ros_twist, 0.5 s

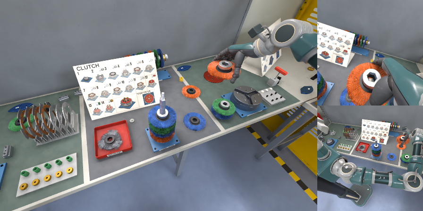R 611 -295 335, -7 36 -93, 99 17 -1, 96, tips 14 -20 119, 22 116 119, 4 111 122, -13 108 121, -28 104 102. Base. Head -3 49. Camera 132 -11 691, 66 -4 -75, -6 -100 0

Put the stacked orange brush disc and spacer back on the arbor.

twist: {linear: {x: -0.104, y: 0.281, z: 0.031}, angular: {x: 0.02, y: -0.01, z: 0.07}}
gripper: {position: 0.096}
thumb: {thumb_x: 0.000, thumb_y: -0.004, thumb_z: -0.002}
index: {index_x: 0.000, index_y: 0.000, index_z: 0.000}
middle: {middle_x: 0.000, middle_y: 0.000, middle_z: 0.000}
ring: {ring_x: 0.000, ring_y: 0.000, ring_z: 0.000}
little: {little_x: 0.000, little_y: 0.000, little_z: 0.000}
cmd_vel: {linear: {x: 0.000, y: 0.000}, angular: {z: 0.000}}
head: {pan: 0.00, tilt: 0.00}
